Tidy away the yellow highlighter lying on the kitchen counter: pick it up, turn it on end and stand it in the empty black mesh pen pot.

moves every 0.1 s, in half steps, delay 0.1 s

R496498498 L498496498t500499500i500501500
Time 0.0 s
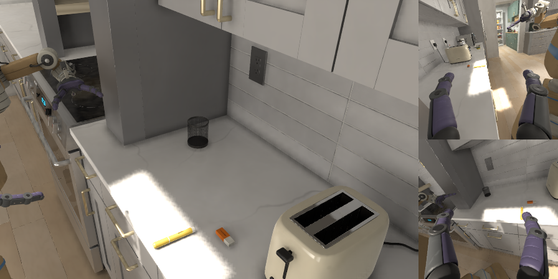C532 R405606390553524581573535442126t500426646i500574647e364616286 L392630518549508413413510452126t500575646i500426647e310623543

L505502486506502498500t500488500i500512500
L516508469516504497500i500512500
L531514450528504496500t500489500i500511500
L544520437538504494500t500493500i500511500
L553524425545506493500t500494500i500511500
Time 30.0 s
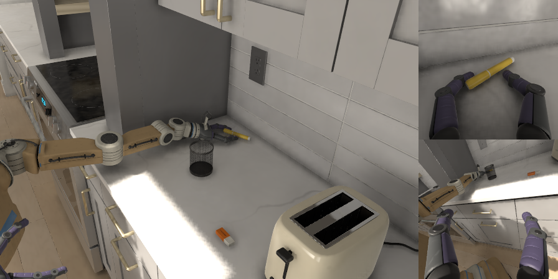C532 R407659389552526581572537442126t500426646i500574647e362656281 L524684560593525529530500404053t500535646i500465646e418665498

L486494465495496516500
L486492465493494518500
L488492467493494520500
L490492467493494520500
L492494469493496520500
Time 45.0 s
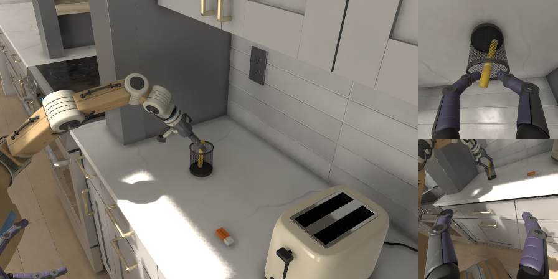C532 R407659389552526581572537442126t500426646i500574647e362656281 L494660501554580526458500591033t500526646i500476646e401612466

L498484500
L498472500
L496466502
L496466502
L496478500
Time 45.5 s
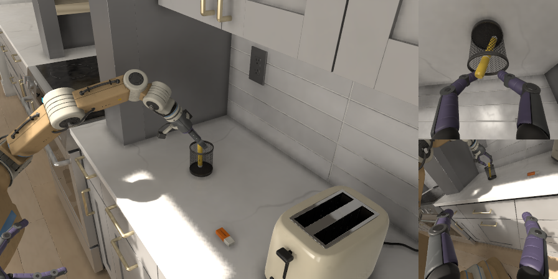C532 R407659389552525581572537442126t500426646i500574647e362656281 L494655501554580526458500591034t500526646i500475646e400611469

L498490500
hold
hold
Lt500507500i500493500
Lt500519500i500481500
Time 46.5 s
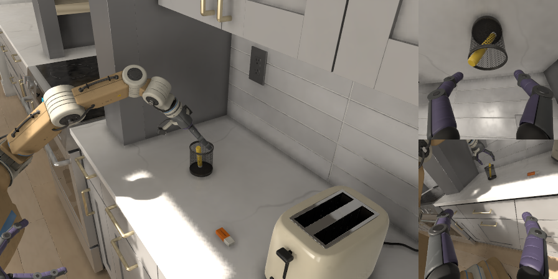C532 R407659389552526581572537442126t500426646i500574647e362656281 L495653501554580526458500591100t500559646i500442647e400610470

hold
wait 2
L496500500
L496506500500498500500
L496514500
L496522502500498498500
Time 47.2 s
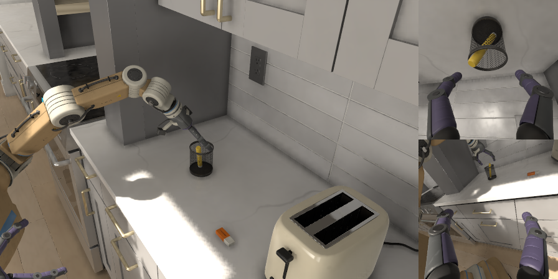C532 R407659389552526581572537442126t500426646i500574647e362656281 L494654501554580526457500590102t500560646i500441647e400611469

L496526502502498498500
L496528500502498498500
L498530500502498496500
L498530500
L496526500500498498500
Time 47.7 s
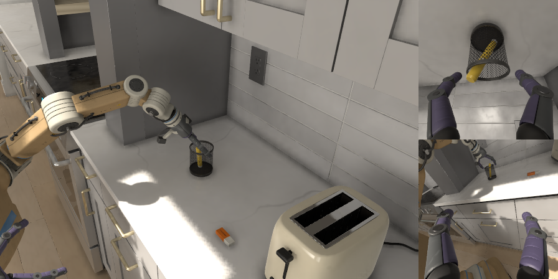C532 R407659389552526581572537442126t500426646i500574647e362656281 L494662501556578528456499590102t500560646i500441647e401613462

L496520502500496498500
L496516502
hold
hold
hold
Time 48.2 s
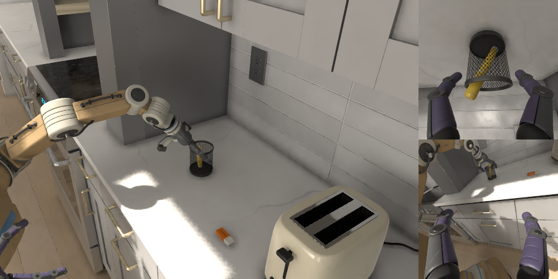C532 R407659389552525581572537442126t500426646i500574647e362656281 L494667501556578529454500589102t500560646i500441647e401615460

Lt500486500i500511500
hold
Li500511500
Li500504500
Lt500498500i500504500
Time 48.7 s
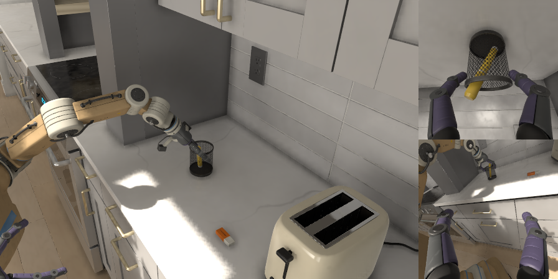C532 R407659389552525581572537442126t500426646i500574647e362656281 L494666501556578529454500589077t500546646i500453647e401615460

Lt500510500i500504500
Lt500507500i500500499
Lt500497500i500508500
Lt500485499i500517498
Lt500480498i500525496
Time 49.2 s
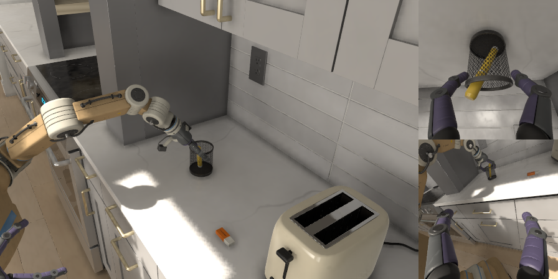C532 R407659389552525581572537442126t500426646i500574647e362656281 L494666501556578529454500589073t500548646i500458647e401615460

Lt500482498i500524496
Li500523496
L498492500t500485499i500520497
L496484502t500488499i500516498
L495478512t500490500i500513499
L494476526t500492500i500512499
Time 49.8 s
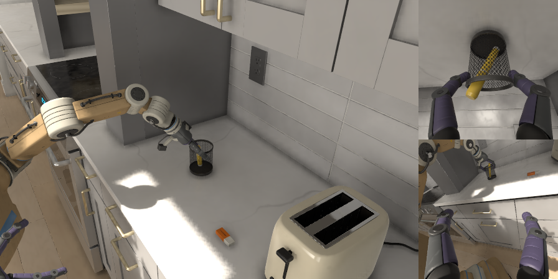C532 R407659389552525581572537442126t500426646i500574647e362656281 L494665501556578529454500589072t500546646i500458646e401614461

L493478542t500493500i500511499
L491484558
L490488568t500491500i500512499
L491492576
L489494579
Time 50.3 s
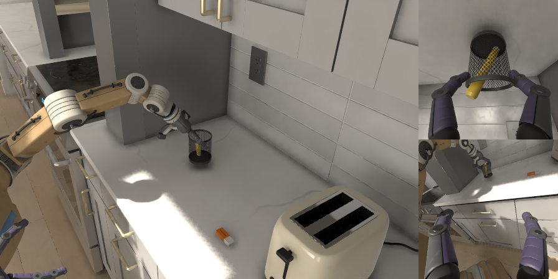C532 R407659389552525581572537442126t500426646i500574647e361656281 L493661515556578529454500589072t500547646i500458647e402612472

L489496579
L489498578
L489500578i500513499
L490502572
L490506560
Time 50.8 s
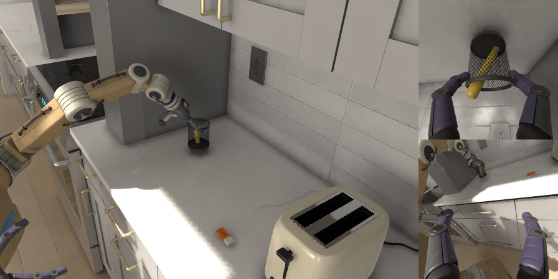C532 R407659389552526581572537442126t500426646i500574647e361657281 L491661536555578529454500589072t500547646i500458647e403614487

L491510546
L494516530
L497516516
L496512508
L496506500
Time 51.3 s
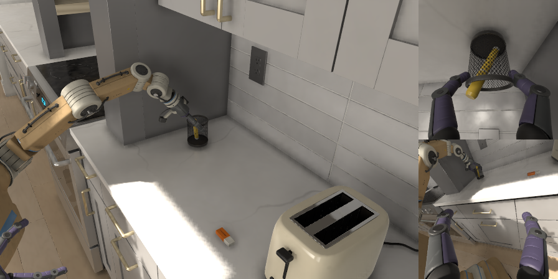C532 R407659389552526581572537442126t500426646i500574647e362657281 L490666545556578529454500589072t500547646i500458647e404616492

hold
L496498498
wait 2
Lt500496500i500507500
Lt500501500i500501500
Lt500502500i500498500
Lt500504500i500496500
Lt500510500i500488500
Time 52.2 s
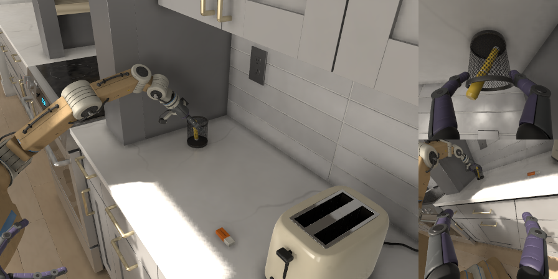C532 R407659389552526581572537442126t500426646i500574647e362657281 L490667545556578529454500589077t500549646i500455647e404616492

Lt500510500i500486500
Lt500506500i500490500
Lt500501500i500496500
hold
hold
L494490498
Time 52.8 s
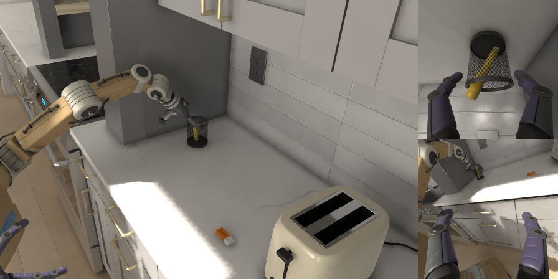C532 R407659389552526581572537442126t500426646i500574647e362656281 L490667545556578529454500589098t500557646i500443647e404616492

L488476493
L481460489
L475446484
L467434478
L458428469
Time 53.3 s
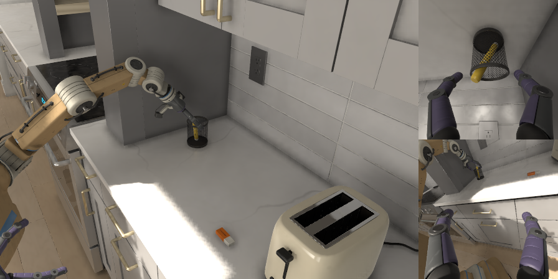C532 R407659389552526581572537442126t500426646i500574647e362656281 L485656542556578529454500589098t500557646i500443647e400610489

L453428455
L451436445e471470450
L456446437
L460458435
L466468440
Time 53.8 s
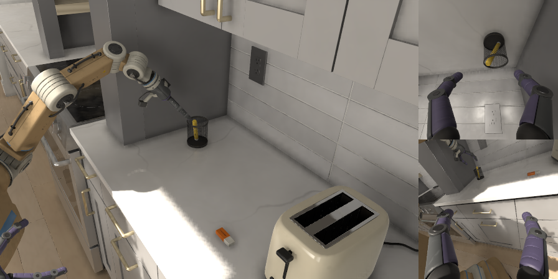C532 R407659389552526581572537442126t500426646i500574647e362657281 L474641528556577529454500589098t500557646i500443647e391601475

L473476448
L482486467
L491494485
hold
hold
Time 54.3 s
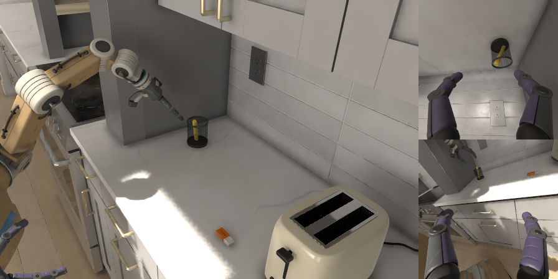C532 R407659389552526581572537442126t500426646i500574647e362657281 L470638521556578529454500589098t500557646i500443647e387600468

hold
hold
hold
hold
hold
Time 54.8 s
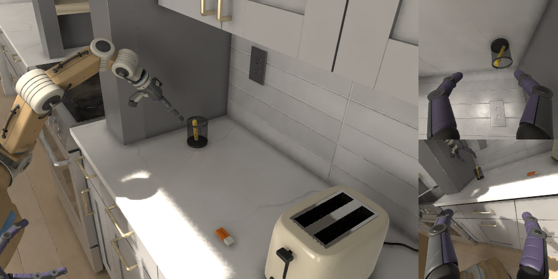C532 R407659389552526581572537442126t500426646i500574647e362657281 L470638521556578529454500589098t500557646i500443647e387600469

hold
hold
hold
hold
hold
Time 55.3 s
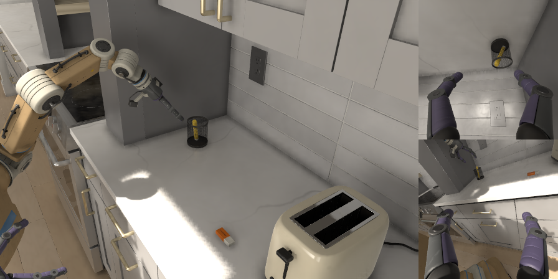C532 R407659389552526581572537442126t500426646i500574647e362657281 L470638521556578529454500589098t500557646i500443647e387600469

done
